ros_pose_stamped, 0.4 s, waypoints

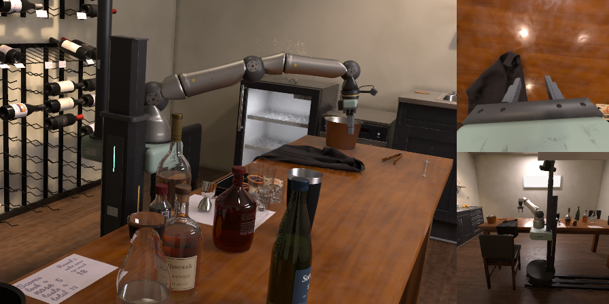R 401 -660 942, 7 -13 -99, -98 -20 -4, 50. Base. Camera -1702 -1170 1331, 87 42 -24, 45 -89 8
pose: {position: {x: 0.4012, y: -0.6597, z: 0.9422}, orientation: {x: 0.771, y: -0.633, z: 0.067, w: 0.030}}
gripper: {position: 0.0496}
base: {forward: 0.0000, left: 0.0000, turn_left: 0.000}

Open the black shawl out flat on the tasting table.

pose: {position: {x: 0.4181, y: -0.6170, z: 0.9263}, orientation: {x: 0.771, y: -0.632, z: 0.069, w: 0.031}}
gripper: {position: 0.0446}
base: {forward: -0.0001, left: 0.0000, turn_left: 0.000}
